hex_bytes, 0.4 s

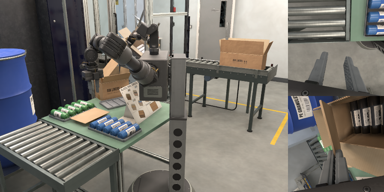R -253 429 2469, -61 69 -40, 58 73 37, 2. L -292 436 1380, 0 100 0, 78 0 62, 30. Base. Camera 826, -1 32 95, 100 2 0

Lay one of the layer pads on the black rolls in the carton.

8288D2B016F27F57FCFD6800800800800800800B9B800800800
